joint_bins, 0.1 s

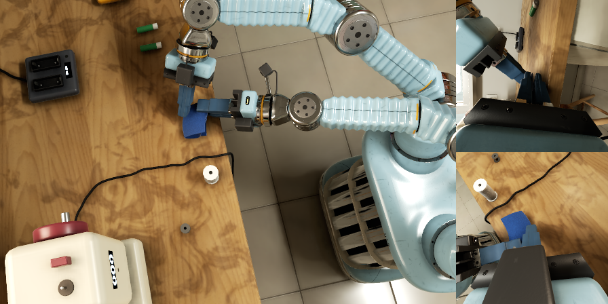R joints 19 40 26 40 1 84 -66, 673 -272 30, 32 59 -74, 88 -47 0, 0. L joints -83 71 -65 77 142 0 -7, 630 -272 17, 92 -33 -22, -20 7 -98, 9. Torso joints 247. Camera 647 85 920, -5 -26 -96, -98 21 -1

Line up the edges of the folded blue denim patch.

128 128 128 128 128 128 128 0 128 129 127 128 128 129 128 63 128
